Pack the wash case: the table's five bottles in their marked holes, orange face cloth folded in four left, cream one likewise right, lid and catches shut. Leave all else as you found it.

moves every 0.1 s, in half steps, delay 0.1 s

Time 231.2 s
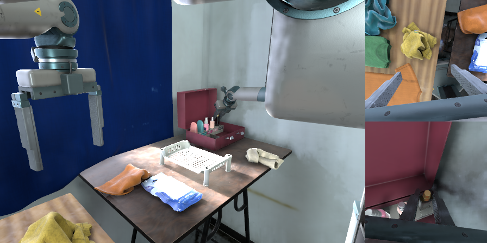C516 R554593600476570568594500533031e618532484 L440550357500600500549500587128e422490274

R501510497
R503510497
R503510497
R503510497
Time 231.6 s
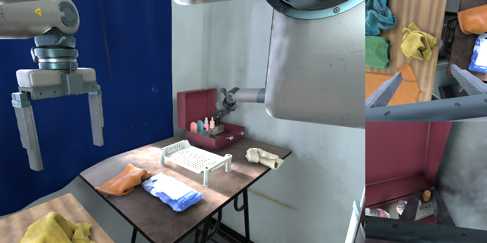C516 R554595600476570568594500533031e617533484 L440550357500600500549500587128e422490274

R501510497
R500510496
R500510496
R500508496
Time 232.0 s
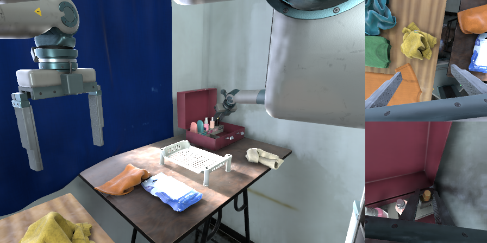C516 R554597600476570568594500533031e616534483 L440550357500600500549500587128e422490274

R501504497
hold
hold
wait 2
R501498497
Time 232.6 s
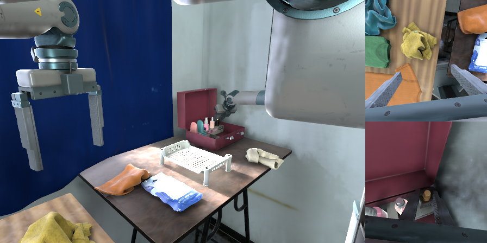C516 R554599600476570568594500533031e615535483 L440550357500600500549500587128e422490274

R501502497
R501504497
R500506496
R501506497
R501506497
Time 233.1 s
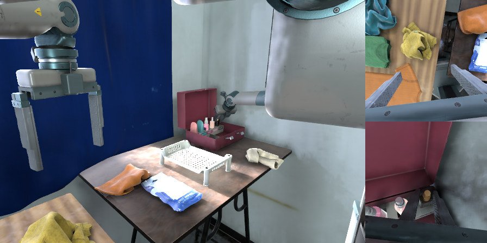C516 R554600600476570568594500533031e615535483 L440550357500600500549500587128e422490274

hold
hold
hold
R501500497499500498514
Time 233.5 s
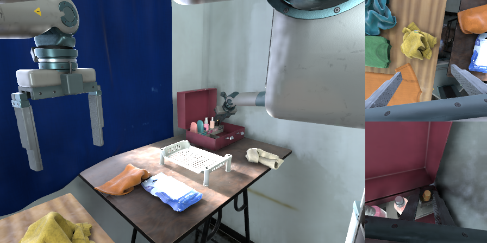C516 R554601600476570568594500533031e614536483 L440550357500600500549500587128e422490274

R501500497499500498505
hold
hold
hold
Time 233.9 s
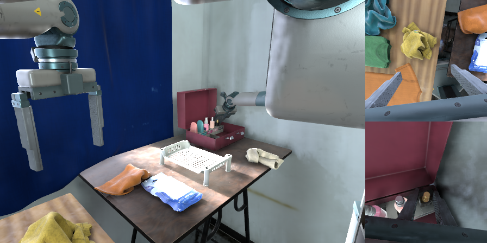C516 R554601600476570568594500533036e614536483 L440550357500600500549500587128e422490274

R502500499500500500500
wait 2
R505490491
R507480481
R511462471
R512446459500500500505
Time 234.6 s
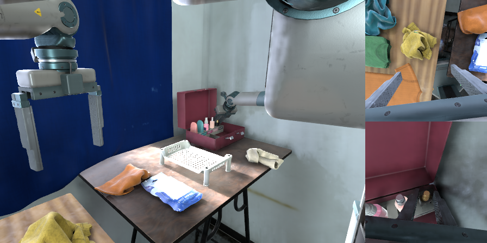C516 R555599599476570567594500533036e616536483 L440550357500600500549500587128e422490274

R514438448497498499500
R513440437494494496500
R511446432486488493500
R507454429481482491508
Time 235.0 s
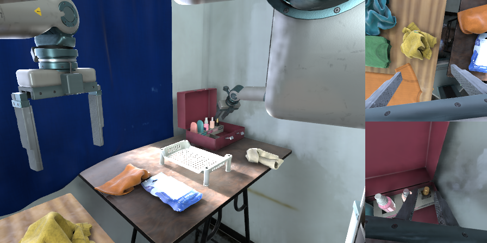C516 R557590590476571566594499535041e626532480 L440550357500600500549500587128e422490274

R505460428477480488500
R502464427475478487505
R501466425472478486500
R501466425472476486504
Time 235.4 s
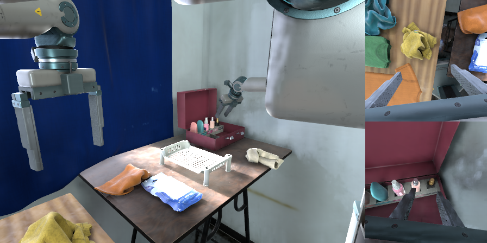C516 R558584579474580554590498544054e635522482 L440550357500600500549500587128e422490274

R501468429475478487500
R503470437477480488500
R501476449481484491500
R502482460486488493500
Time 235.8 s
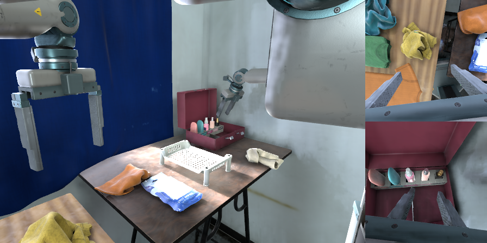C516 R558580569475588540584499555058e639512485 L440550357500600500549500587128e422490274

hold
R502494486495496498505
hold
hold
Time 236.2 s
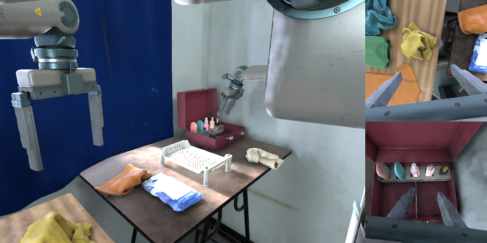C516 R558578565476591535581500558063e639509486 L440550357500600500549500587128e422490274

R501496497500500500497
hold
hold
hold
L498500501501494497500
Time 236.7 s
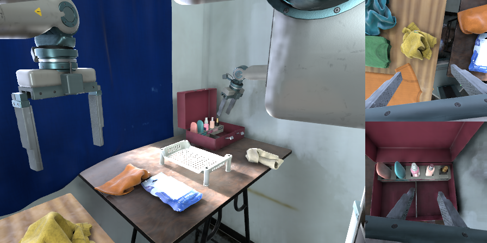C516 R558578565476591534581500558060e639509486 L440550357500600500549500587128e422490274

L496502506501486497493
L493504514502476495500
L489504520501470493495
L487506525502464490500
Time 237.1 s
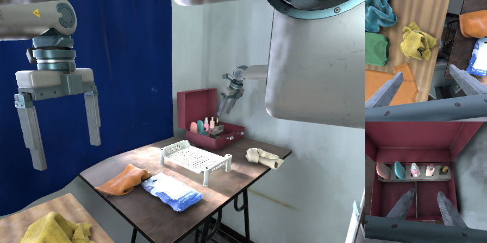C516 R558578565476591534581500558060e639509486 L440551358502600500542499591115e422491275

L484506529503458488495
L485506531503456488500
L485506531503456488494
L485506531503456488500
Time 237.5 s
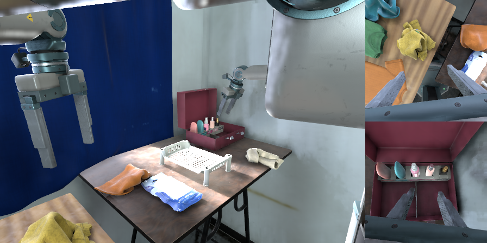C516 R558578565476591534581500558060e639509486 L437552363509600503520496598104e421493277

L485508531504456489495
L485508531502454490500
L483506532502456490495
L483506532503456488500
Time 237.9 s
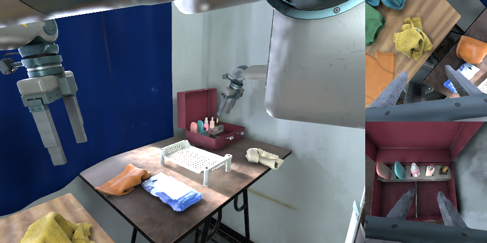C516 R558578565476591534581500558060e639509486 L435553369514599507494494600094e422495279

L483506530503456488495
L483508532503454488500
L483508532503454488495
L483508532503456488500
